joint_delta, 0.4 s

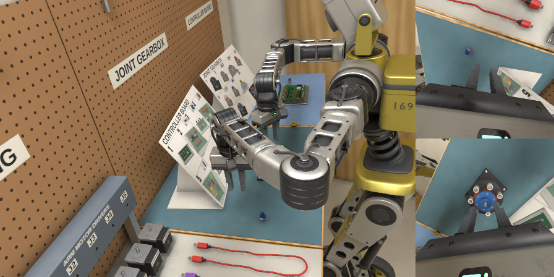R joints 91 -4 -89 98 -89 91 126, 303 104 129, 0 0 -100, 40 92 0, 40. L joints 84 90 -82 128 91 -92 -37, 310 360 132, 0 0 -100, 96 26 0, 24. Torso joints 439. Base. Camera -72 987 728, 50 -70 -50, -86 -49 -18

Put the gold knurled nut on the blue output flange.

R525632543621541539405500 B500500500
